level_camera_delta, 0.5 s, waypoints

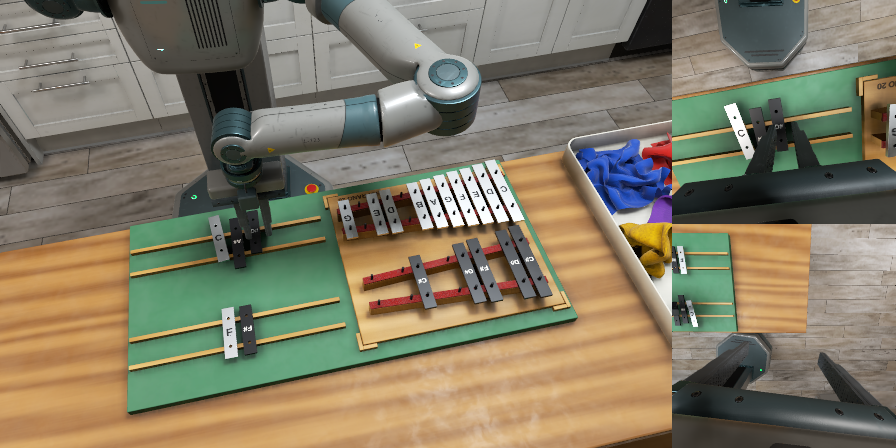R -660 586 577, 0 100 0, -100 0 -6, 128. L -181 882 608, -1 100 0, 99 1 17, 28. Base. Camera 1727, -3 82 57, 100 3 0

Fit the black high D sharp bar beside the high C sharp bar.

R500501499 L505506501500499500500 B500499500
